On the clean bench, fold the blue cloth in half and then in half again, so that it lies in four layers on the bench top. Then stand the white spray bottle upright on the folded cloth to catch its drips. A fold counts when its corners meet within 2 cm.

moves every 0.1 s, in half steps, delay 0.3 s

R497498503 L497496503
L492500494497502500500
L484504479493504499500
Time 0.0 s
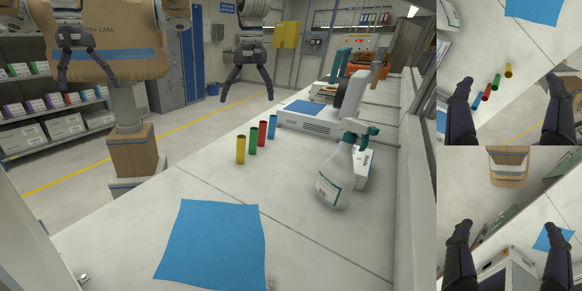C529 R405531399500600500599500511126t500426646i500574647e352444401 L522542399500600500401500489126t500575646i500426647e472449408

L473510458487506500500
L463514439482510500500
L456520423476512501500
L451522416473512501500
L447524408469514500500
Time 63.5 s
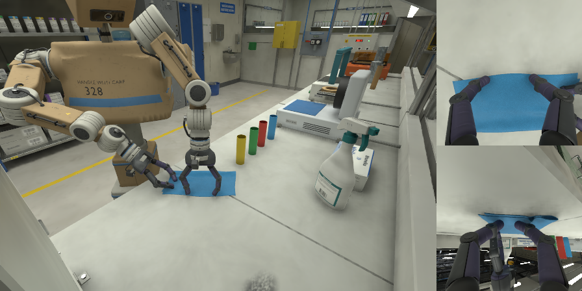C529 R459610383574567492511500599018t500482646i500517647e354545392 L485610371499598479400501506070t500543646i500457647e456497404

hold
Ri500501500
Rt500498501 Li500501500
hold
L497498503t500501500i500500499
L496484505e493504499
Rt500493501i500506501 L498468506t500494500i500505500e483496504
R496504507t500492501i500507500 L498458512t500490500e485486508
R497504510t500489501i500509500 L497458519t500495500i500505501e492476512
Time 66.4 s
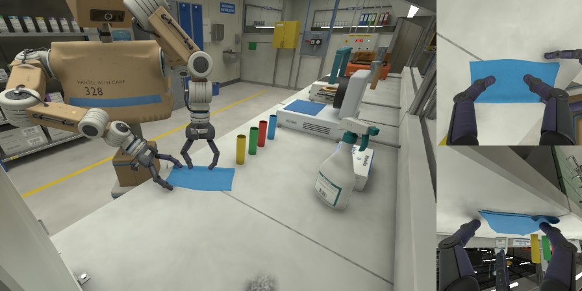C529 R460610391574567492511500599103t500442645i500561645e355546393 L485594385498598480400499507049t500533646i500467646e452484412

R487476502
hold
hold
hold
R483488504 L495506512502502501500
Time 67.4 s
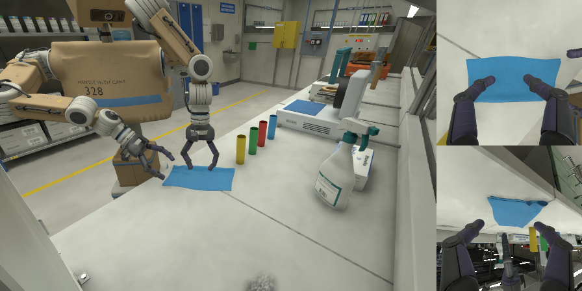C529 R452599392574567492511500599089t500447646i500553647e348540388 L484597387498598481400499509049t500533646i500467646e453484411

R410466510e416472484 L493522520504504498500
R407468510e416474491 L494520510
R413470510 L496518505
R423472510 L499518504
R443480509 L499516504
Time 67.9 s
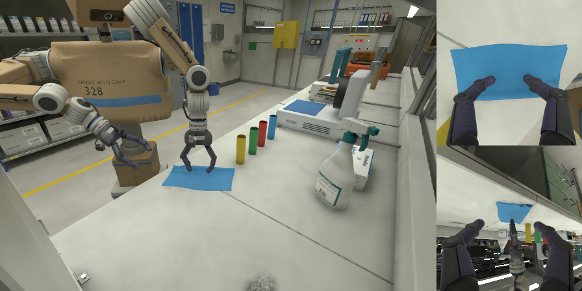C529 R431590394574567492511500599089t500447646i500552647e329534383 L482604393498599486401500512049t500533646i500467646e452488409

R464486506 L499516504
R482494503
R495498503
L499498502
hold
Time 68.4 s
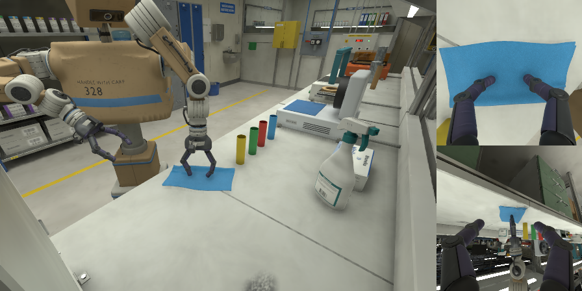C529 R415585396574567492511500599089t500447646i500552647e312529383 L482609393498599486401500512049t500533646i500467646e453493406

hold
hold
L502498501
hold
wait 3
L500500503
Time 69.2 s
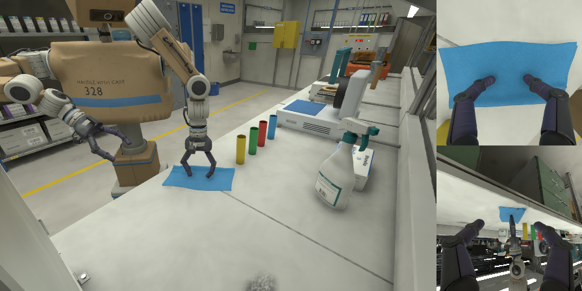C529 R415585396574567493511499599089t500447646i500552647e311529383 L482609393498599486401500512049t500533646i500467646e453493406

L500502503
L499502502
L499502502
hold
L499502502
Li500500501
Lt500495500i500504501
hold
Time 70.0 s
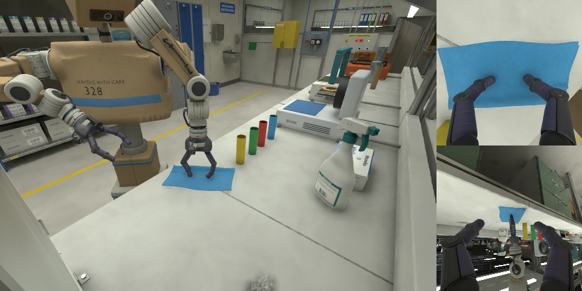C529 R415585396574567493511499599089t500447646i500552647e311529383 L482610393498599486401500512049t500533646i500467646e453494405

hold
Lt500495500i500504500
Lt500495500i500505500
Lt500495500
Lt500495500i500504500
R502498501 Lt500496500i500504500
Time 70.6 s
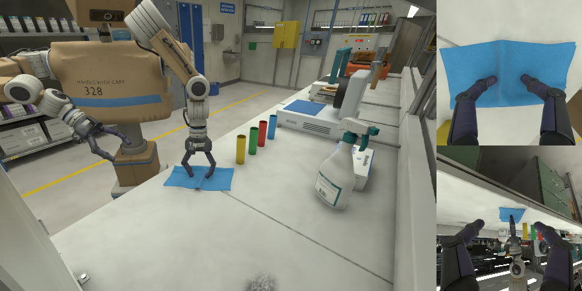C529 R415585396574567493511499599089t500447646i500552647e311529383 L482610393498599486401500512040t500527646i500471646e453494405

Lt500496500
Lt500496501i500504501
L500502503t500496501
Lt500496501i500503501
Lt500495500i500504500
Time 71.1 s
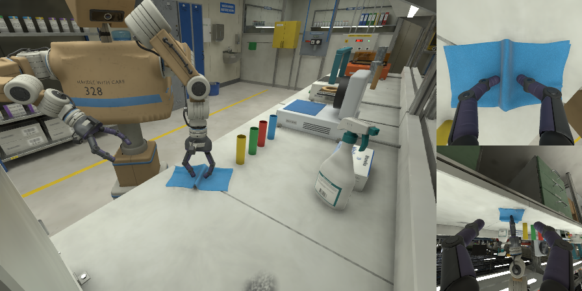C529 R415585396574567493511499599089t500447646i500552647e312529383 L482610393498599486401500512028t500521646i500476646e453494405

Lt500495500i500505500
Lt500495500
L500502503t500495500i500504500
Lt500496500i500504500
Lt500496500
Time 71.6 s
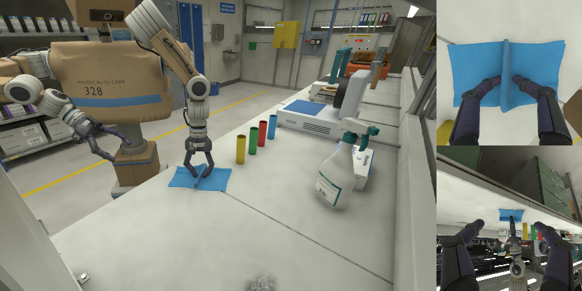C529 R415585396574567493511499599089t500447646i500552647e312529383 L482610393498599486401500512014t500513646i500482646e454494405

Lt500496501i500504501
Lt500497501
Lt500496501i500504501
Lt500495500i500505500
Lt500499500i500506500
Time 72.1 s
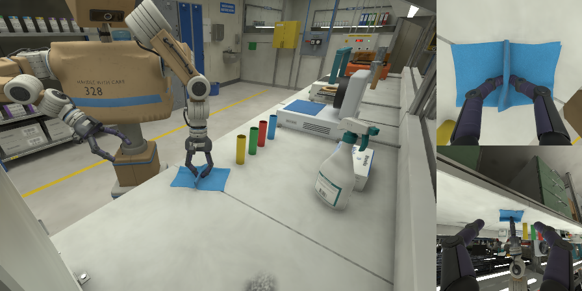C529 R415585396574567493511499599089t500447646i500552647e312529383 L482610393498599486401500512002t500506646i500487646e454494405

Lt500487493i500520491
Lt500475484i500536478
L499502502t500466475i500546464
Lt500466476i500546465
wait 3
L500480503
L502460501
L502448501e495458525
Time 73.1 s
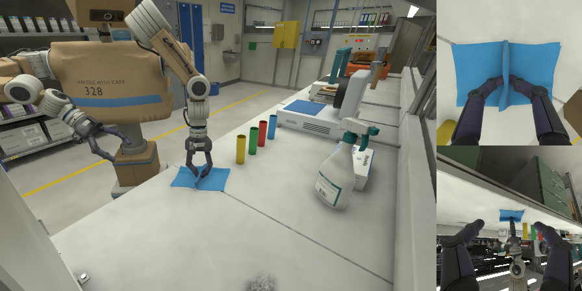C529 R415585396574567493511499599089t500447646i500552647e312529383 L482609393498599486401500512000t500504646i500489647e453494406

L502440501503502500500e498450530
L502436501e500448534
L503438497e499452536
L504446483e494470526
L506450465e490486515
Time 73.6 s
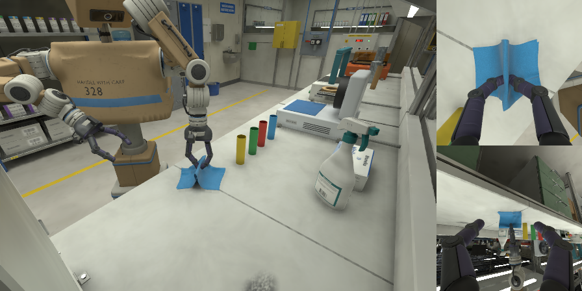C529 R415585396574567493510499599089t500447646i500552647e312529383 L482598393498599486401500513000t500504646i500489647e452485411

R499496502 L507464451
L507476440
L508484436
L509488434
L510492435e518526476
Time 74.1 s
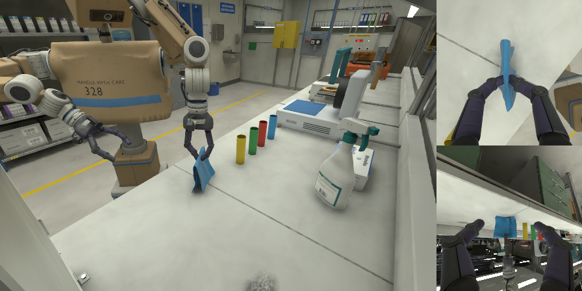C529 R415585396574567493511499599089t500447646i500552647e312529383 L484586384498599487401500513000t500504646i500489647e451477417

L516494438e516536469
L530500447e523544467
L543510458e534550466
L553522474e537552469
L559528487e540554471
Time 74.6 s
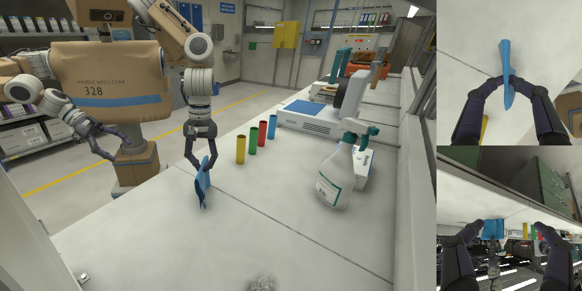C529 R415585396574567492511500599089t500447646i500552647e312529383 L487584366498599488401500513000t500504646i500489647e455483411

L559530495e542554475
L558532497e547550482
L555534497e554544489
L555536497e556538496
L551532496
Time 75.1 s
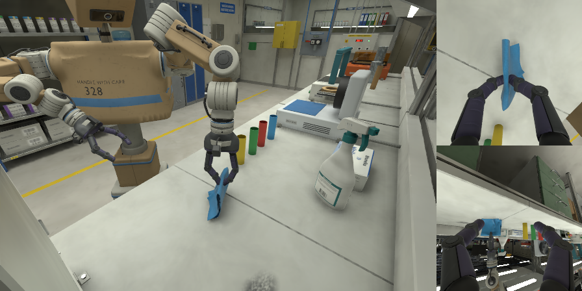C529 R415585396574567493511500599089t500447646i500552647e312529383 L502591360498599487401499513000t500504646i500489647e465497404

L545528496
L538524498e538544498
L533522499e534540500
L531520498498500499500
L533520499
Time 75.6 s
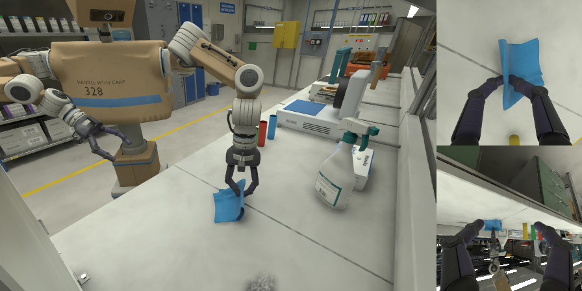C529 R415585396574567493511500599089t500447646i500552647e312529383 L516600358497599487401499513000t500504646i500489647e480507402

L531520500
L524514499e535536509
L513506500
hold
hold
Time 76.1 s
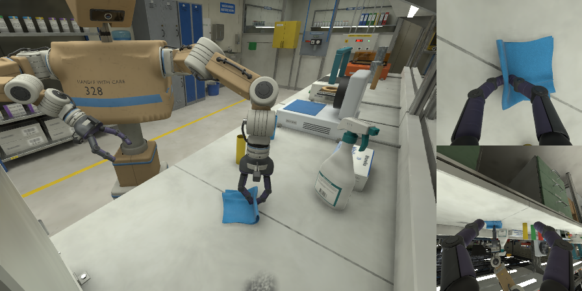C529 R415585396574567493511500599089t500447646i500552647e311529383 L525607357498599487401499513000t500504646i500489647e490515404

hold
hold
hold
L493496505
hold
hold
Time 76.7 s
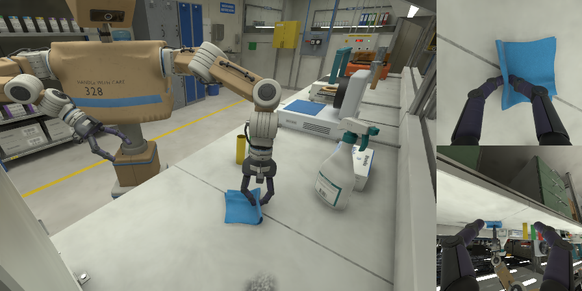C529 R415585396574567493511499599089t500447646i500552647e311529383 L526608357498599487401500513000t500504646i500489647e492518404

hold
L499502504
L500504503
L503504503
L503502503
L503500503
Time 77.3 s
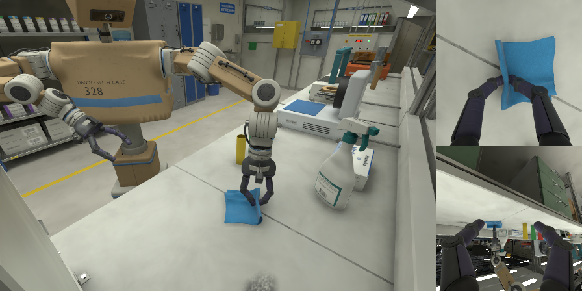C529 R415585396574567493511499599089t500447646i500552647e311529383 L526608357498599487401500513000t500504646i500489647e492518404

L505498504
hold
hold
L497496503
hold
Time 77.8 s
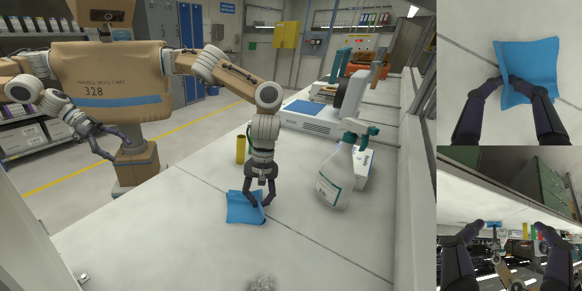C529 R415585396574567493511500599089t500447646i500552647e311529383 L528609357498599487401500513000t500504646i500489647e494520405

hold
L502496504t500467476i500545466
L506494502t500478485i500534478
L506494502t500500496i500510494
L506490502t500507499i500501499
L509480502t500520500i500485500
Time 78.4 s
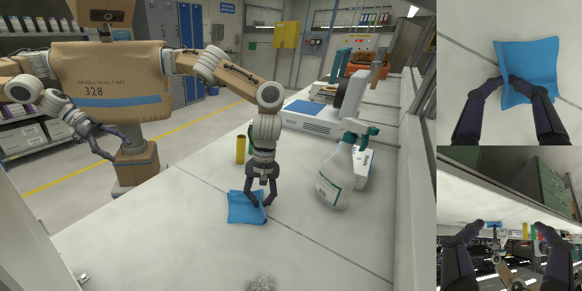C529 R415585396574567493511499599089t500447646i500552647e311529383 L529609357498599487401500513000t500504646i500489647e495520405

L509468502t500513501i500490501
L507456504t500518500i500482501
L503444505t500514500i500485500
L495432509t500511500i500488500
L487426512t500505500
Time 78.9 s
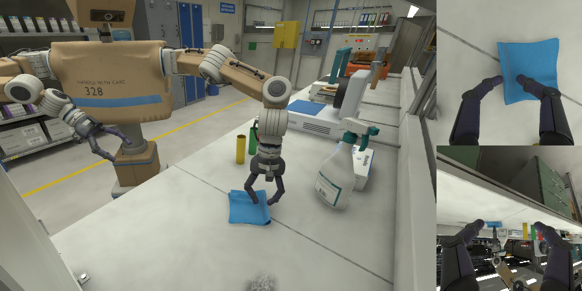C529 R415585396574567493511499599089t500447646i500552647e311529383 L532605356498599487401500513025t500522646i500480646e499520407

L485438511t500501500
L488456511
L492478509
hold
L495496503
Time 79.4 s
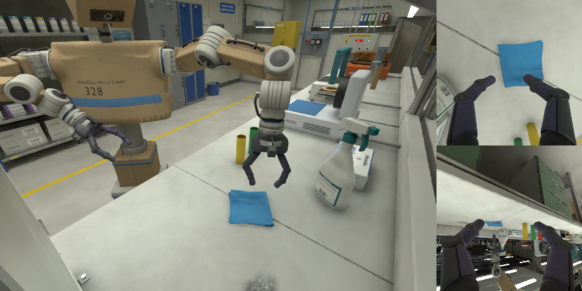C529 R415585396574567493511499599089t500447646i500552647e311529383 L531588357498599486401500513050t500534646i500467646e497509408

hold
L495498503500498500500t500506500i500494500
L489502504500486500500t500518500i500482500
L482508503500472500500t500529500i500471500
L477510502500466497500t500526500i500470500
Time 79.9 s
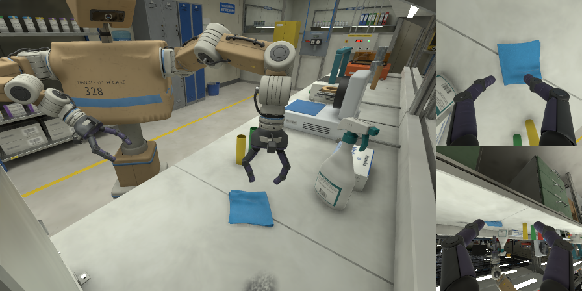C529 R415585396574567493511499599089t500447646i500552647e311529383 L531587358498599487401500513050t500534646i500467646e496507408

L477510502500466497500t500516500
L479510503500464500500t500510499
L479510503500464500500t500505500
L479510503501464498500
L477510502501466498500t500499500
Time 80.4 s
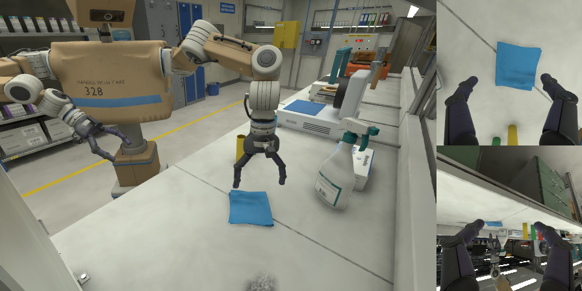C529 R415585396574567493511499599089t500447646i500552647e311529383 L527590357502599487401500486116t500566646i500433647e488505405

L477510502500466500500t500499500
L479510500500466500500
L479510500501464498500
L480510502501464498500
L479510500500464500500
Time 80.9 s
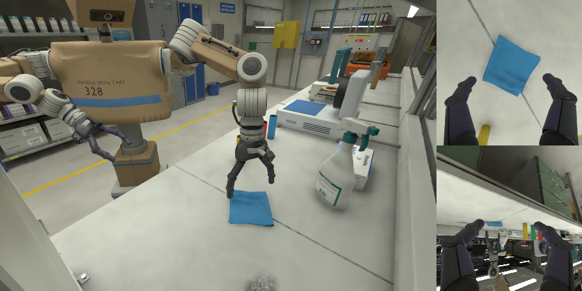C529 R415585396574567493511499599089t500447646i500552647e312529383 L522594357506599488411500455120t500569646i500432647e480505403

L480508502500466500500e482514493
L479508500501466498500e481518492
L480510502501466498500e485518493
L479510500500466500500e488512495
L480510502500464500500e488514495
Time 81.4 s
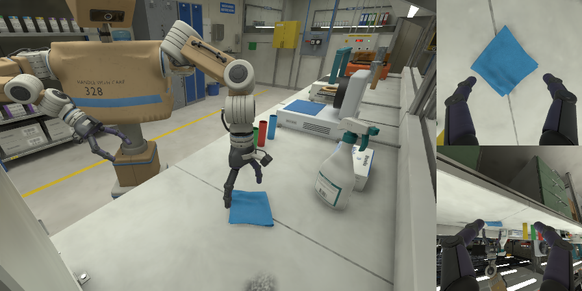C529 R415585396574567493511500599089t500447646i500552647e312529383 L517597357510599492431501428121t500569646i500432647e475506401

L480510502501464498500
L480510502501466498500
L482510500500466500500e495514496
L480510502500466500500e494520495
L482510500500468500500e498518496
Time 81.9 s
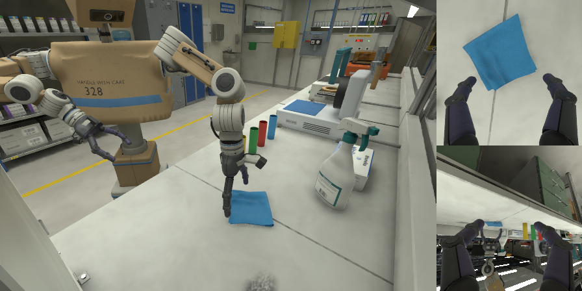C529 R415585396574567493511499599089t500447646i500552647e312529383 L512601356513599496458502409121t500569646i500432647e470509400

L483508501500470500500e498518496
L490504502500482500500e500510497
Le504508498
hold
hold
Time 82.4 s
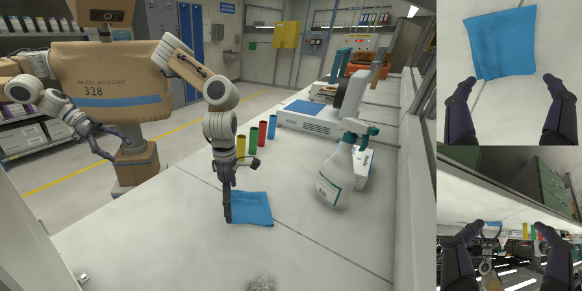C529 R415585396574567493511499599089t500447646i500552647e312529383 L508604356514599500486502401121t500569646i500432647e468512399

hold
hold
hold
L500496503
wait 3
L500510506
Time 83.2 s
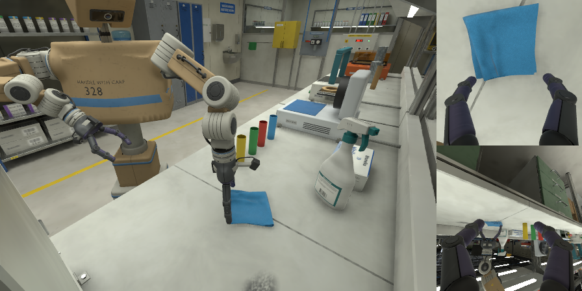C529 R415585396574567493511499599089t500447646i500552647e312529383 L508604356513599500487502401121t500569646i500432647e468513399

L501522508
L501524508
L499520507
L499510504
hold
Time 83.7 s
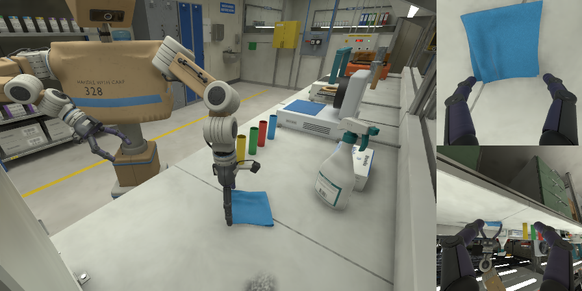C529 R415585396574567493511499599089t500447646i500552647e312529383 L509608357513599501487502401121t500569646i500432647e469514399

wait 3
L499500504
hold
Lt500499500i500501500
Lt500495502i500507502
L499500507t500488503i500516504
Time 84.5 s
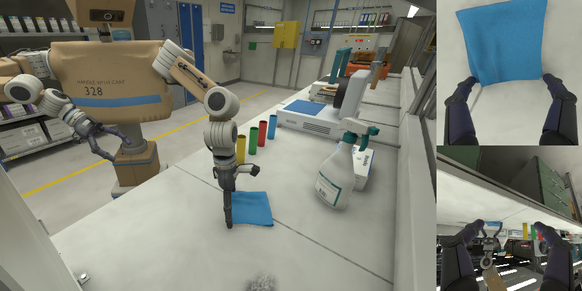C529 R415585396574567493511499599089t500447646i500552647e312529383 L509610357513599500487502401121t500569646i500431647e469516398

Lt500479503i500529503
L499500510t500469502i500543500
Lt500465500i500549494
L498504509t500474497i500534493
L498504512t500472492i500522489
L498502512t500485495i500503496
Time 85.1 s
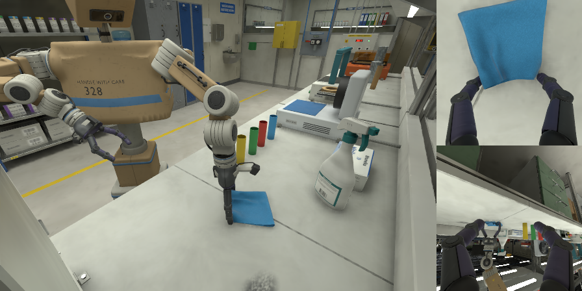C529 R415585396574567493511500599089t500447646i500552647e311529383 L509609357514599499487501401083t500554649i500455650e468516398

L499496507501500498500t500487497i500504499
L499496504t500508503i500481506
Lt500521503i500470505
L497496503t500534503i500460504
Lt500538500i500461501
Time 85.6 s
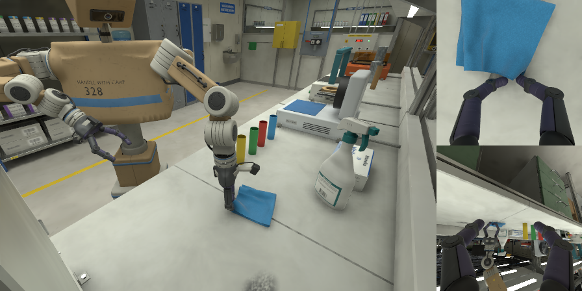C529 R415585396574567493511499599089t500447646i500552647e312529383 L509610359514599500487502401012t500519643i500490641e467516398

Lt500533498
Lt500526495i500486499
Lt500512497
Lt500497501
Lt500490503
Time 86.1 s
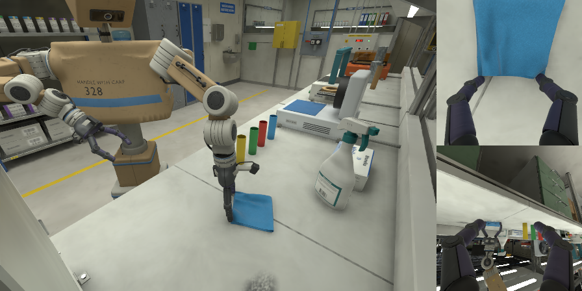C529 R415585396574567493510499599089t500447646i500552647e312529383 L509610359514599500487502401101t500561646i500443647e467516398

L500494503t500495503i500496500
L499488502t500499501
L500480500
L500474500
L504466501i500499500
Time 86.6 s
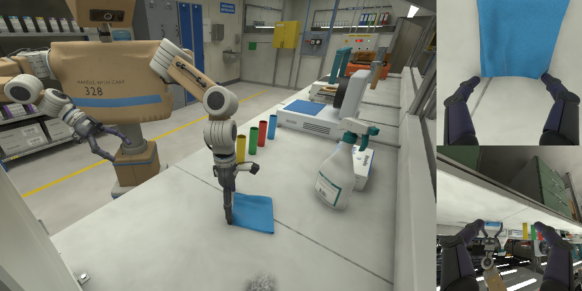C529 R415585396574567493511499599089t500447646i500552647e312529383 L509610359514599500487502401110t500565646i500438647e467516398

L510454501
L517442499
L520436498
L520438498
L514450499
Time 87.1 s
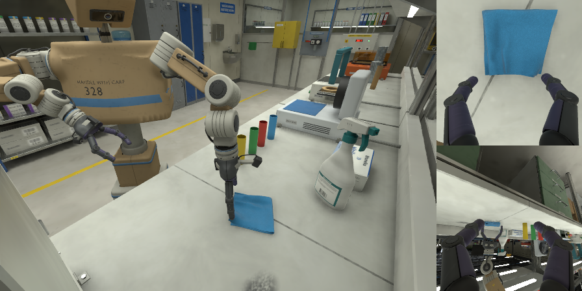C529 R415585396574567493510499599089t500447646i500552647e312529383 L510602358514599500487502401115t500566646i500435647e468511399

L507468501
L500484503
L499494504
hold
hold
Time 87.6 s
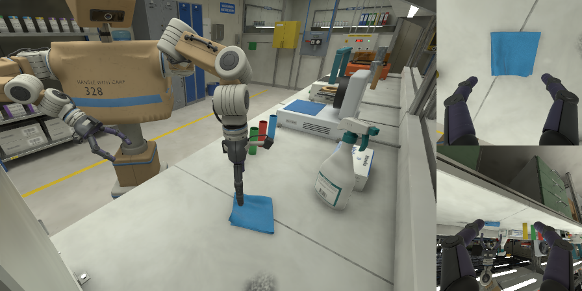C529 R415585396574567493511499599089t500447646i500552647e311529383 L515589357514599500487502401115t500566646i500434647e473504401

L514490512492508494500t500491500i500508500
L532482522488516487500t500487500i500512500
L545474528484522481500i500512500
L551472530483526477500t500494500i500512500
L553472530483526477500t500496500i500512500
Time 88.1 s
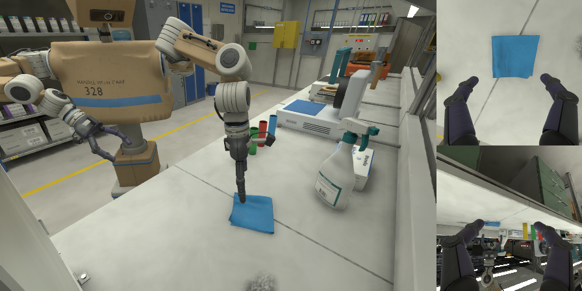C529 R415585396574567493510499599089t500447646i500552647e312529383 L518588358517599496483499401107t500561646i500438647e471504401

L553472530483526477500t500496500i500512500
L555474531483524477500t500494500i500512500
L553474530483524477500t500492500i500510500e504498501
L553474530483526477500t500491500i500505500e517494501
L553474530483526477500t500492500i500504500
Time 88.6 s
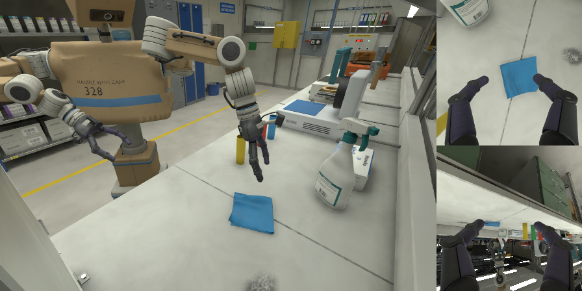C529 R415585396574567493510499599089t500447646i500552647e312529383 L532581364532591475460489409077t500550646i500457647e461503401

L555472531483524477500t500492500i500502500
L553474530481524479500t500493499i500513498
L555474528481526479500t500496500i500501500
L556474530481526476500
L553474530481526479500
